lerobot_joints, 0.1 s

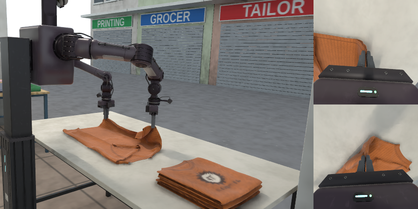R joints 86 45 -107 83 -70 0 -9, 521 -272 132, 0 0 -100, -67 -74 0, 3. L joints 75 37 -101 69 -67 -5 33, 544 252 73, 0 0 -100, 100 1 0, 4. Torso joints 838. Base. Camera -501 -1410 524, 66 73 -18, 74 -67 5
{"right_j1.pos": 86.1, "right_j2.pos": 44.8, "right_j3.pos": -107.5, "right_j4.pos": 82.9, "right_j5.pos": -69.7, "right_j6.pos": -0.5, "right_j7.pos": -9.3, "right_grip.pos": 2, "left_j1.pos": 75.0, "left_j2.pos": 36.5, "left_j3.pos": -100.6, "left_j4.pos": 68.8, "left_j5.pos": -67.4, "left_j6.pos": -4.6, "left_j7.pos": 33.2, "left_grip.pos": 4, "t1.pos": 838.0, "forward.pos": 0.0, "left.pos": 0.0, "turn_left.pos": 0.0}

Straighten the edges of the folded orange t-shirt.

{"right_j1.pos": 88.7, "right_j2.pos": 45.7, "right_j3.pos": -108.1, "right_j4.pos": 85.2, "right_j5.pos": -71.2, "right_j6.pos": 0.5, "right_j7.pos": -8.1, "right_grip.pos": 5, "left_j1.pos": 75.1, "left_j2.pos": 39.3, "left_j3.pos": -100.1, "left_j4.pos": 73.9, "left_j5.pos": -68.1, "left_j6.pos": -5.9, "left_j7.pos": 35.0, "left_grip.pos": 6, "t1.pos": 839.3, "forward.pos": 0.0, "left.pos": 0.0, "turn_left.pos": 0.0}
